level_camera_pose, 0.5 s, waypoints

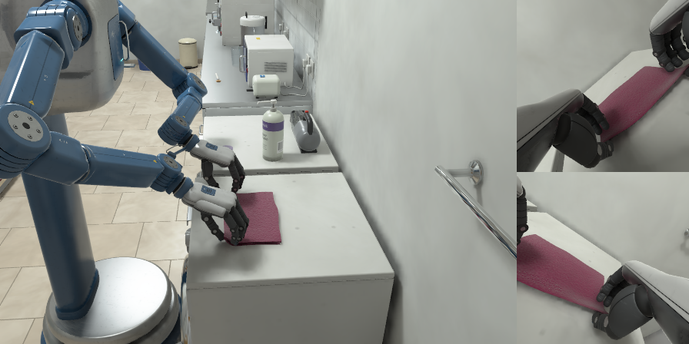R -86 795 1118, 22 98 0, 97 -22 -6, 25, tips 21 44 176, 30 89 178, 5 89 178, -18 90 173, -39 93 155. L -107 793 1370, 20 98 0, -98 20 6, 25, tips 21 -43 176, 30 -89 178, 6 -89 178, -18 -90 172, -39 -93 155. Camera 828, 0 47 89, 100 0 0
R478699529522598500597478494025t500500500i500500500m500500500r500500500l500500500 L473698593520598500402520506025t500500500i500500500m500500500r500500500l500500500

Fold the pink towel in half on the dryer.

R467697528507600499600493494025 L462696593506600500400506506025t500499500i500499500r501501501l500501500
